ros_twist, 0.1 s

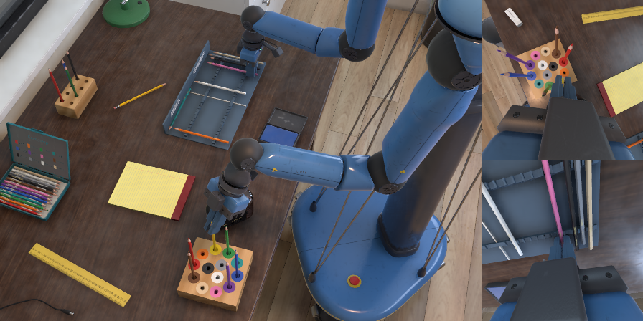R 332 -422 24, 3 -2 -100, -50 -87 0, 6. L 544 194 162, 44 25 -86, 50 -86 0, 6. Base. Camera 564 850 1357, -8 -57 -82, -98 18 -2

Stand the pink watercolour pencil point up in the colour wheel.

right_twist: {linear: {x: 0.000, y: 0.000, z: 0.000}, angular: {x: 0.00, y: 0.00, z: 0.00}}
right_gripper: {position: 0.000}
left_twist: {linear: {x: 0.000, y: 0.000, z: 0.000}, angular: {x: 0.00, y: 0.00, z: 0.00}}
left_gripper: {position: 0.021}
cmd_vel: {linear: {x: 0.000, y: 0.000}, angular: {z: 0.00}}
